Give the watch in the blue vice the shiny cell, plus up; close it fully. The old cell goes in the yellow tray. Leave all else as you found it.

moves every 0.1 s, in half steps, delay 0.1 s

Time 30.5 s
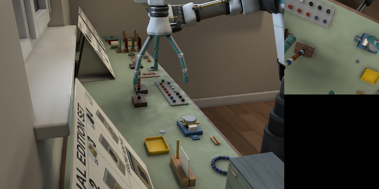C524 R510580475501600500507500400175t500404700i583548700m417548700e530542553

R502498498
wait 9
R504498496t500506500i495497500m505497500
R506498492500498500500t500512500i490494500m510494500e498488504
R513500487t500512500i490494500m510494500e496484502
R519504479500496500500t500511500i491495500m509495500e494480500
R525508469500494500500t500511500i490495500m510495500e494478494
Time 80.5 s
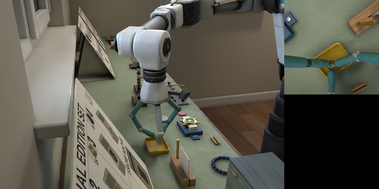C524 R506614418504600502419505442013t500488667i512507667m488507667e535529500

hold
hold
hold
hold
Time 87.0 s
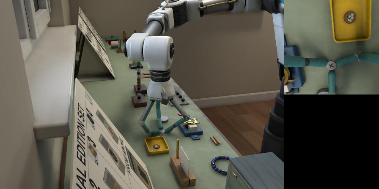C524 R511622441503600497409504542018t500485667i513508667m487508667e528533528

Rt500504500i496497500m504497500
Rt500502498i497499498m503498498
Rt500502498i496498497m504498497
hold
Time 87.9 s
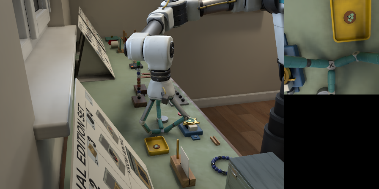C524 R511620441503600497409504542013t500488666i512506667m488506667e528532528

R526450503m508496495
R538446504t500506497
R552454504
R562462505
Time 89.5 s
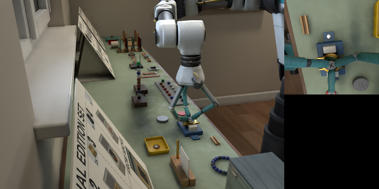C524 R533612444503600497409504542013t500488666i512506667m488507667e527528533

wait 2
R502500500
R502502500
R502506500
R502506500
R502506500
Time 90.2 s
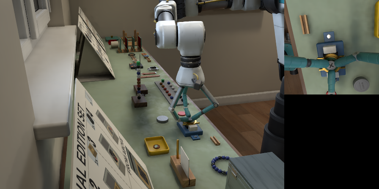C524 R533613444503600497409504542013t500488666i512506667m488507667e527528533

R502504498
hold
R502498498
hold
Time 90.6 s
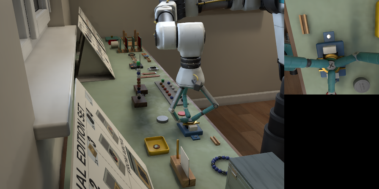C524 R533613444503600497409504542013t500488666i512506667m488507667e527528533

Ri492495495
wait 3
Rt500503498i495497497m505497498
Rt500501500i499499500m501499500
Rt500499500i501500500m499500500
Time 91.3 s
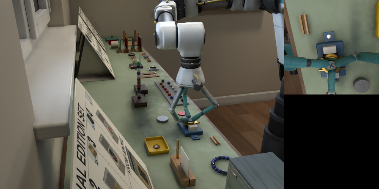C524 R533613444503600497409504542013t500488666i512506667m488506667e527528533

Rt500498500i502501500m498501500
Rt500497500i502502500
Rt500495500i504503500m496503500
Rt500491501i508505501m492505501
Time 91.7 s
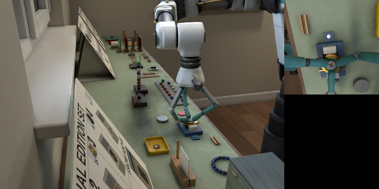C524 R533613444503600497409504542018t500485666i513507667m487507667e527528533

Rt500489501i509505501m491506501
Ri508505501m492505501
Rm496502500
Ri501501500
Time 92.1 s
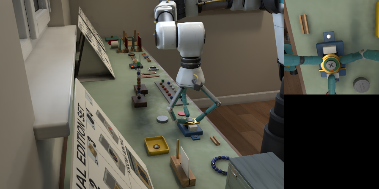C524 R533613444503600497409504542041t500473667i524514668m476514668e527528533

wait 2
R502492500
R502486500
R502480502
R502480508
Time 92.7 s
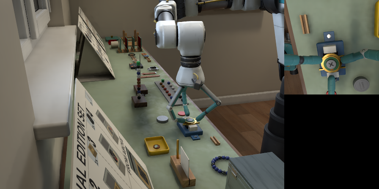C524 R533612444503600497409504542041t500473667i523514668m476513667e527528534

R501482522502500502500
R498488538
R497492554
R497494566502500502500
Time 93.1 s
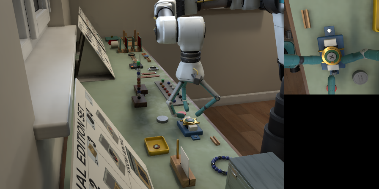C524 R533609448503600498409503542041t500473667i523514668m476513667e526526536

R498496574
R498502576
R498514574
R497528570502500502500
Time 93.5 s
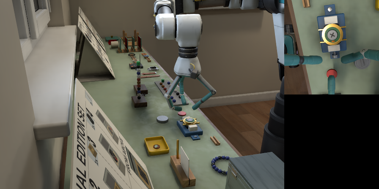C524 R532609460502600498409502542041t500473667i523514668m476513667e527525547

R497540560
R498542548
R498538532502500502500
R499528518
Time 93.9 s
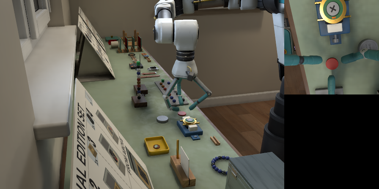C524 R531616470501600499409501542041t500473667i523514668m476513667e529528558

R502516508
R502506502
hold
hold
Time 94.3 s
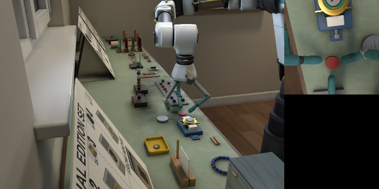C524 R531619471500600499409500542041t500473667i523514668m476513667e529529559

hold
R500502498
R500504498
R500508498
R500508498
R500510500
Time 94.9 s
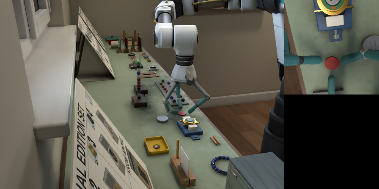C524 R531620471500600499409500542041t500473667i523514668m476513667e529530559

R502510500
R502510500
R502508498
R502506498
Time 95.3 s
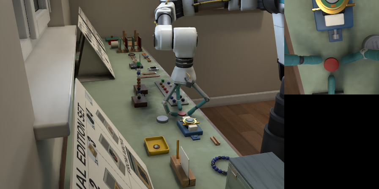C524 R531621472500600499409500542041t500473667i523514668m476513667e529531559

hold
R502498498
Rt500499501
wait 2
Rt500499501
hold
Rt500501501i499499500m502499500
R502500500t500507500i494496500m506497500
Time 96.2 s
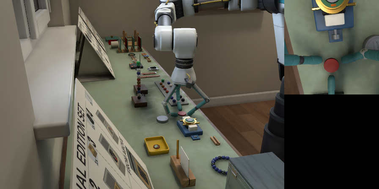C524 R531622471500600499409501542041t500474667i523513667m476513667e529531559

R502502500t500512500i490494500m510494500
R502504500t500502499i498499499m502499499
Rt500504498i495497497m505497497
R502496498t500502498
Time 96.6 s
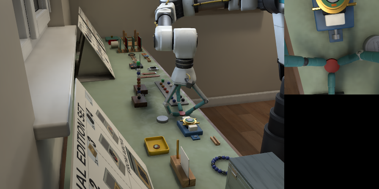C524 R531622472500600499409500542027t500481667i518510667m482510667e529531559

R500486498m505498499
R502470490i496498500
R503458482i497499499
R506446464t500502499i496499498m504498498
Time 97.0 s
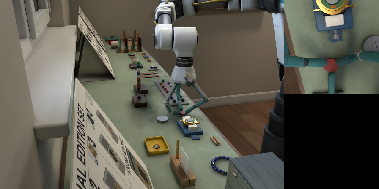C524 R531619471500600499409501542023t500483666i516508666m484509666e529530559

R506442448t500503499i496498498
R507448428i495498498m505497498
R510458416t500504498i495497498m506497497
R510472412i494497497m507496496
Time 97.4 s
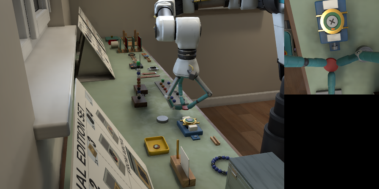C524 R532611461500600499409500542022t500483666i515508666m484509666e527526549

R510484412t500505498i493496497
R510494420t500506497i492496496m508495495
R507498430i492495496m509495495
R506502450t500507496i491495495m509494495
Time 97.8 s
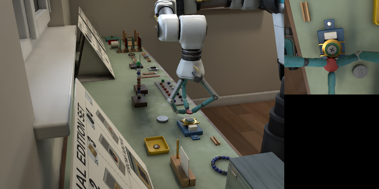C524 R533609448500600500409501542022t500483666i515508666m484509666e526526536

R506504468t500508496i490495495m510494494
R503506484t500509495i489494494m511493493
R502506492
hold
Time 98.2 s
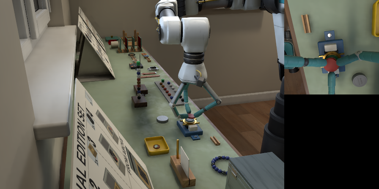C524 R534610444500600499409500542022t500483666i515508666m484509666e527526532

R502502498
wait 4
R500500498
R500502498
R500506498
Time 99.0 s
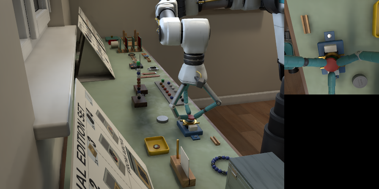C524 R533610444500600499409500542023t500483666i515508666m484509666e527527532

R500508500
R500510500
R500510498
R502510498
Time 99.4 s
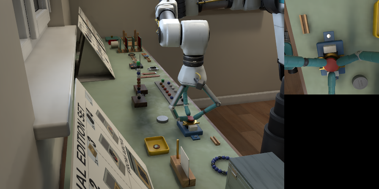C524 R533612444500600499409500542023t500483666i516508666m484509666e527528532

R502508498
R502498498i489493494m510491494
hold
hold
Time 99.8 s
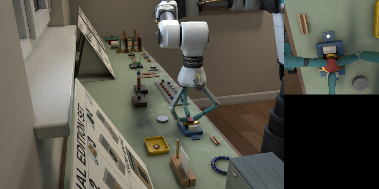C524 R533612444500600499409501542023t500483665i516509667m485510666e527528532

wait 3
Rt500504498i494496496m505495497
Rt500499500i499500500m501500500
Ri501500500m499500500
Rt500498500i502501500m498501500
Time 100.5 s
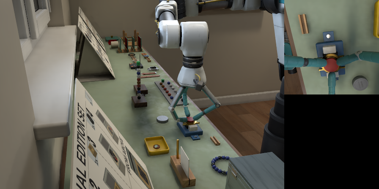C524 R533612444500600499409501542023t500483665i516509667m485510666e527528532

Rt500497500i502501500m497501500
Rt500495500i505503500m496502500
Rt500490502i509505500m492505501
Ri508505500m493504501
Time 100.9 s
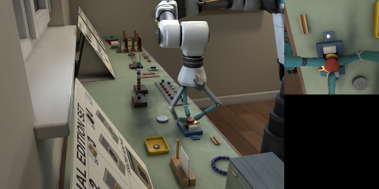C524 R533612444500600499409500542029t500479665i518510667m482511666e527528532

Rm495503501
Rt500498501
R502496498
R502492498m499500500
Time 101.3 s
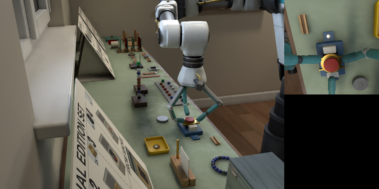C524 R533612444500600499409500542047t500470668i526515667m475515667e527528532

R500486500
R500482500500498500500
R492482506500494500500
R483484513500488500500
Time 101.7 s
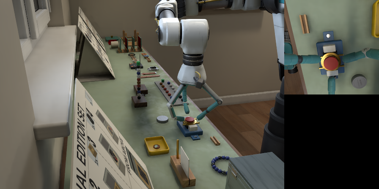C524 R533610444500600499409501541047t500470668i526515667m474515667e527527533

R469488523500480500500
R459494530500470500500
R448496538500464500500
R442498543500460500500
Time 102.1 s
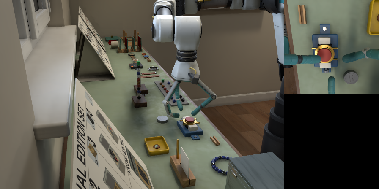C524 R527609448500600499404501528047t500470668i526515667m474515667e526526537

R440504545500458500500
R442514545500458500500
R448528542500462502500
R456538536500468502500
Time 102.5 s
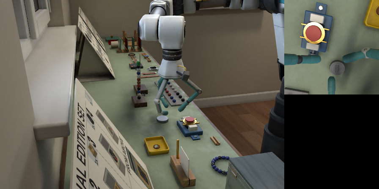C524 R518610455501600499400501508047t500470668i526515667m474515667e526526543

R467540528502476502500
R479536517502484500500
R490526508
R498514502
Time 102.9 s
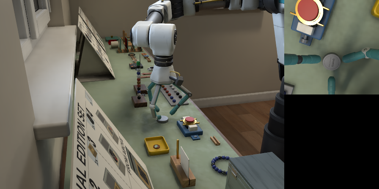C524 R512617460501600499400501494047t500470668i526515667m474515667e527529546

R500506500
hold
hold
hold
R504500496
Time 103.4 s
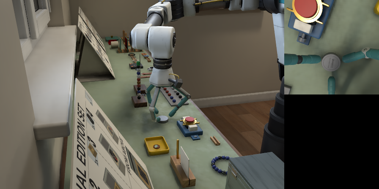C524 R512618460501600499400501493047t500470668i526515667m474515667e527529546

R506502496
R506506496
R506510498
R504514500
R502514500
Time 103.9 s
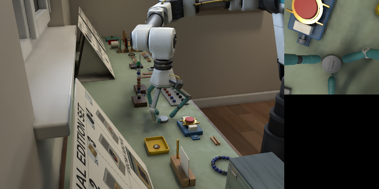C524 R513619460501600499400501493047t500470668i526515667m474515667e527530546

R502510500
R502506498
hold
hold
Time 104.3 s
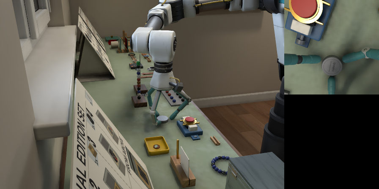C524 R513621460501600499400501494047t500470668i526515667m474515667e527531546

hold
Rt500503500i498499500m502499500
Rt500505500i496498500m504498500
Rt500505500i496498500
Rt500505500i496498500m504498500
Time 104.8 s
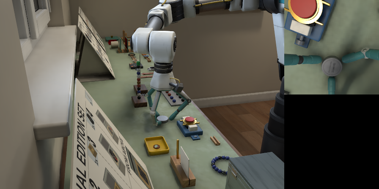C524 R513621460501600499400501494041t500474668i524514667m477514667e527531546

Rt500501500i496498500m500500501
Rt500502499i497498499m502498499
Rt500505497i494496497m506496497
Rt500506496i494496496m508496496
Rt500506497
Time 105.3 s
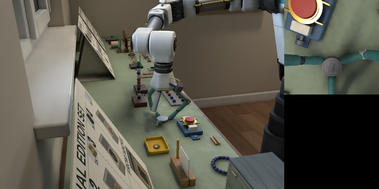C524 R513621460501600499400501494037t500476667i522513667m478512667e527531546

R502490500
R502480498500498500500
R508464494500488500500
R519452489500476500500
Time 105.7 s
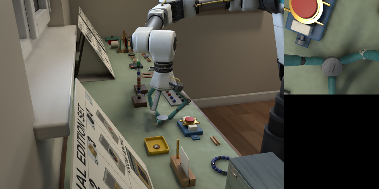C524 R513620460501600499400501493036t500477667i522513667m478513667e527531546

R533444478500454500500i493496497
R546444464500434500500m507496497
R556452455500414500500
R563462449500402500500m507495497
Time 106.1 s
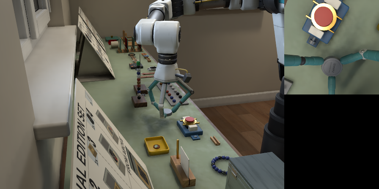C524 R518612456501600499406500467036t500477667i522513667m479513667e526526543

R567476449500398500500t500506497i492495496m508495496
R566486451500400500500t500507497i491494496m509495496
R560496457500410500500
R550498462500424500500
